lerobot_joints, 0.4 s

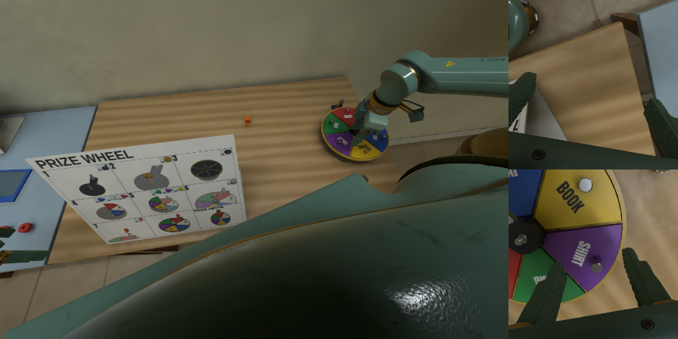R joints 66 97 -86 121 -123 78 -45, 299 -466 109, 0 -1 -100, -77 64 -1, 58. L joints 15 89 -27 112 108 -88 1, 352 471 126, 0 0 -100, 74 67 0, 110. Torso joints 354. Base. Camera 117 -25 568, 39 -17 -90, -40 -91 0
{"right_j1.pos": 66.0, "right_j2.pos": 97.1, "right_j3.pos": -86.1, "right_j4.pos": 121.1, "right_j5.pos": -123.4, "right_j6.pos": 77.8, "right_j7.pos": -45.2, "right_grip.pos": 52, "left_j1.pos": 15.4, "left_j2.pos": 88.9, "left_j3.pos": -27.2, "left_j4.pos": 111.7, "left_j5.pos": 108.2, "left_j6.pos": -87.8, "left_j7.pos": 0.8, "left_grip.pos": 100, "t1.pos": 353.5, "forward.pos": 0.0, "left.pos": 0.0, "turn_left.pos": 0.0}

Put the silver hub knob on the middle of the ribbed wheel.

{"right_j1.pos": 62.0, "right_j2.pos": 112.5, "right_j3.pos": -96.9, "right_j4.pos": 134.2, "right_j5.pos": -127.0, "right_j6.pos": 63.1, "right_j7.pos": -69.0, "right_grip.pos": 52, "left_j1.pos": 15.5, "left_j2.pos": 88.8, "left_j3.pos": -27.1, "left_j4.pos": 111.7, "left_j5.pos": 108.2, "left_j6.pos": -88.1, "left_j7.pos": 0.9, "left_grip.pos": 100, "t1.pos": 353.2, "forward.pos": 0.0, "left.pos": 0.0, "turn_left.pos": 0.0}
